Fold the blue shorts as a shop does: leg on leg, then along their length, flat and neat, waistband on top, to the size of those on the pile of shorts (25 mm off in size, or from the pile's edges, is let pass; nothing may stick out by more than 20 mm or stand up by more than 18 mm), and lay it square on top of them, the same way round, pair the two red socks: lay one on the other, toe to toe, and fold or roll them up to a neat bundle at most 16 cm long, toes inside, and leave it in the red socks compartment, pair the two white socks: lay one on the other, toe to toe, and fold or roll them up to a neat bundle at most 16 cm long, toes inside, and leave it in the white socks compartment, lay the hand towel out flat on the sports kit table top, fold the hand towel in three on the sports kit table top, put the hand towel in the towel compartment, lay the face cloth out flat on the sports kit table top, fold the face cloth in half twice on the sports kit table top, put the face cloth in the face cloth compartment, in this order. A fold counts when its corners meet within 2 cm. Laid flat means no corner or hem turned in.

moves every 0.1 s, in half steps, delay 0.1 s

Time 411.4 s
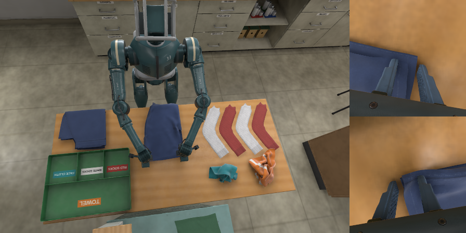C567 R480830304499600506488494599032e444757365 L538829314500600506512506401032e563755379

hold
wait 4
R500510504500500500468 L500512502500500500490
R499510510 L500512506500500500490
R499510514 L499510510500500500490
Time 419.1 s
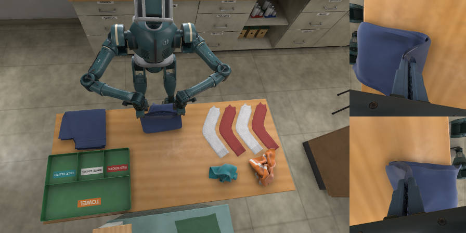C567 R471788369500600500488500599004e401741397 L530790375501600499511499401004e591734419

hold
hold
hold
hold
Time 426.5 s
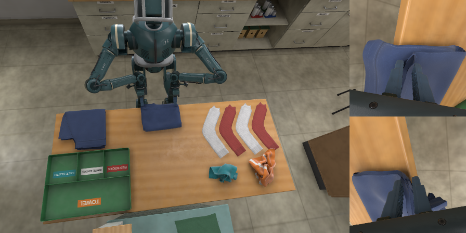C567 R467824405507583445490555583016e398757402 L527822408507583445510444418016e596757428

R509438481528500504500 L507444486528500502500e522440502
R507460484520502501500 L505464488520500503500
R502484494 L502486496
hold
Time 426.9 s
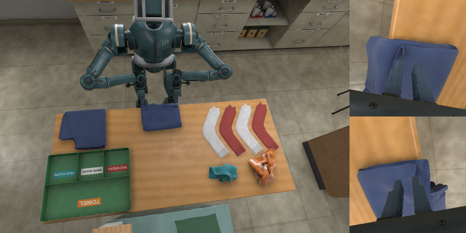C567 R469812403505592461489539591016e396746400 L528811407505592460511460409016e599746428

L500500500
R500500496502500500529 L500498498502500500529
R505492482512500503500 L503488488512500501500
R508482467524500504500 L504476474522500502500
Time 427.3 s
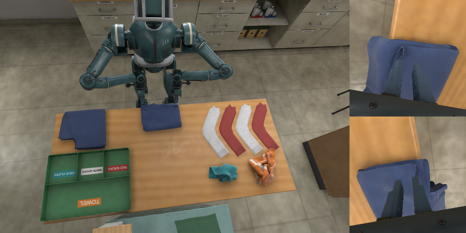C567 R469812402504593462490538592017e396746400 L528810407505592461511461409021e600746429

R511478453528500504500 L505476456528500502500
R514480441528500502500 L504480442530500504500
R521484431528500502500 L505486432528500504500
R523486425528500502500 L507488428528500504500
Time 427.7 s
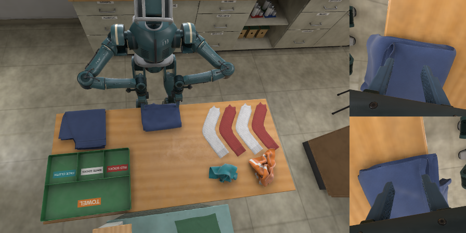C567 R471808393502598480489520597045e395740399 L529806398504598479511479403045e600740428

R519490423526500504500 L507492428524500504500
R515494423520500503500 L505494430520500503500
R513502429512500501500 L503500434512500501500
R511508435 L500506438
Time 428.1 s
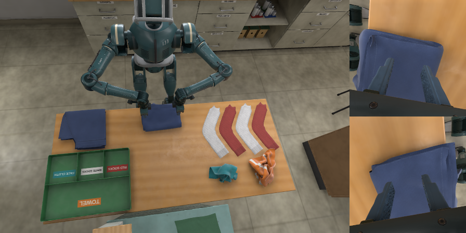C567 R475805377500600499489501599045e402739396 L530804383501600497512497401045e594739423

R510510439 L502512446
R510510445 L505514452
R509512457 L507514460
R506512468 L504512472
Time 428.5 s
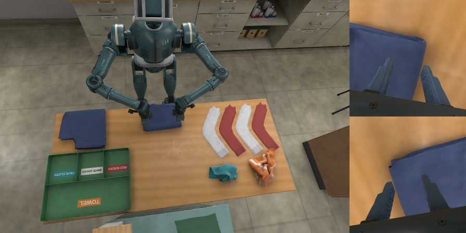C567 R477807364500600501489499599045e409740394 L531806371501600499512499401045e589740418

R503508482 L501506486
R500502494
L500500498
hold
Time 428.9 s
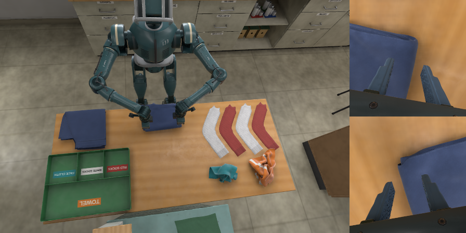C567 R478809359500600501489499599045e412741393 L531808367501600499512499401045e587741417

hold
hold
L500500502
hold
hold
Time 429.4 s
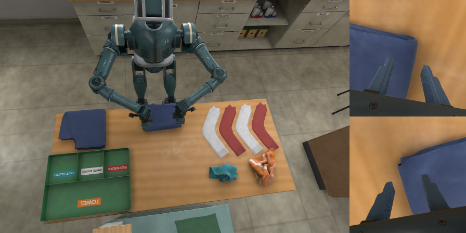C567 R478809359500600500489500599045e411741394 L531808367501600499512499401045e587741417

hold
R500512498504500500507 L498510500504500502507
R502524498508498501500 L494522498510500503500
R504534500512498501500 L492534495514500503500
R504538500514498501500 L492540495514500501500
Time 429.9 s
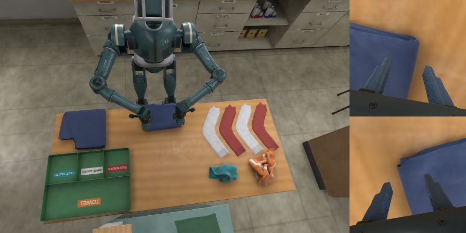C567 R478811359500600503488497599052e413743393 L531810367500600502512502401052e586743417

R500542500512500503500 L494544498514500501500
R500544498510500503500 L496546500512500503500
R498544498506500500500 L500544500508500503500
R500544498 L500544500
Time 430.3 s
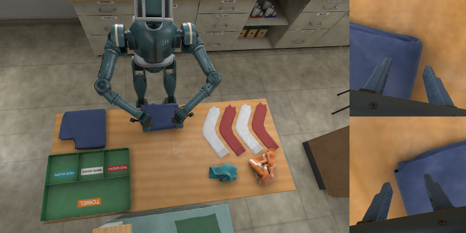C567 R478819359498599511488488599052e418748393 L530818366499599511512511401052e580748414

R498536498 L500536498e490510497
R498524498 L498524500
R500512498 L498510500
L500504500
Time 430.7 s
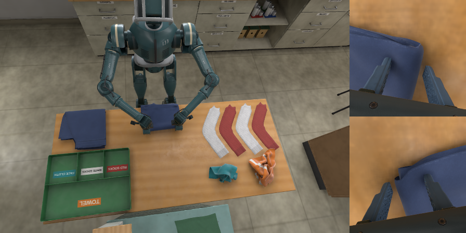C567 R478827359499599513488486598052e420752394 L529827366498599514512514402052e578751414

R500500500
L500500500
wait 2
R500502500 L500504500
R500506502 L500506500
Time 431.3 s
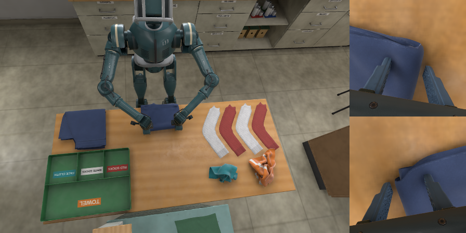C567 R478828358499599513488487598052e420752394 L529827366498599514512514402052e578751414

R500508502 L500508502
R500508502 L500508502
R500508500 L500508502
R500510502 L500508500
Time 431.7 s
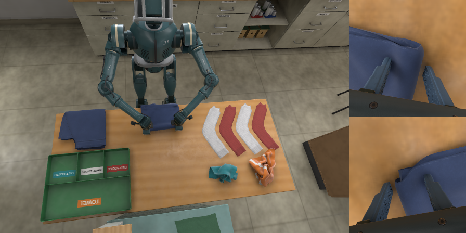C567 R478829359499599513488487598052e420753394 L529828367498599514512514402052e578752414

hold
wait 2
L500506502
hold
L500506502
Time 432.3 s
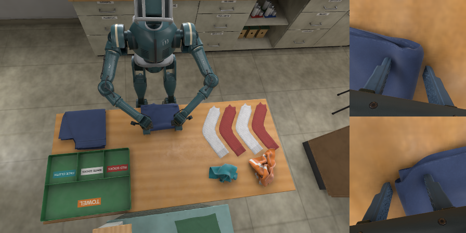C567 R478830359499599513488487598052e420753394 L529829367498599514512514402052e577752414

R500508502
L500508502
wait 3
R500508506502500500460 L500508506500500500460
R497508510502500500460 L499508512500500500460
R497508516502500500460 L499508516500500500460
R497506514500500500490 L499508514500500500490
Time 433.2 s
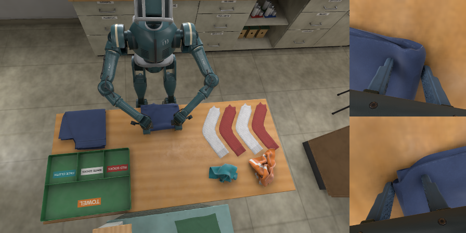C567 R478830360499599514488486598040e420753394 L529829368498599513512513402041e578752414

R497508514500500502490 L499508514500500500490
R497508516500500502490 L499508518502500500490
R495508514500500500490 L501508516502500500490
R495510508500500500490 L501510510502500498490
